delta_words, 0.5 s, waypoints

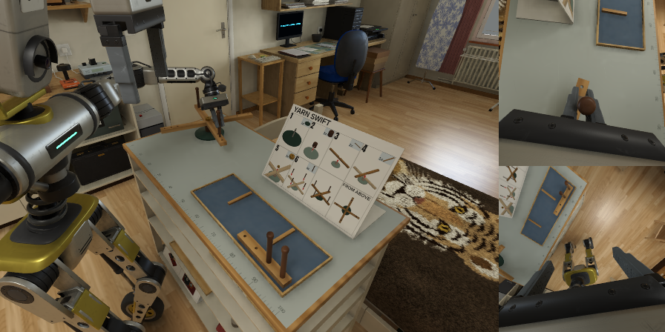R -155 131 419, 0 100 0, -8 0 -100, 110. L -127 524 1073, 24 87 -44, -88 0 -48, 14. Base. Camera 661, 0 57 82, 100 0 0

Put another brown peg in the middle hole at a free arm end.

R right 0 L down 11 close 14 B500500500
